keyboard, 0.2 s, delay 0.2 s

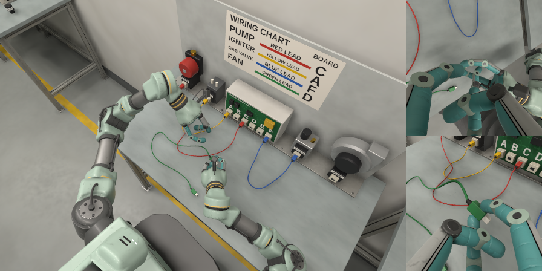R 8 878 418, -5 50 86, 86 46 -22, 23, tips 0 28 103, 18 8 150, -9 4 148. L -7 754 469, 56 78 -29, 71 -63 -30, 36, tips 0 -29 102, 21 -12 147, -21 -12 147. Base. Camera 1896, -3 85 52, 100 3 0

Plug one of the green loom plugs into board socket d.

R> d7 r16 w4 i9 q1 l6 x15 L> d2 f3 s1 x1
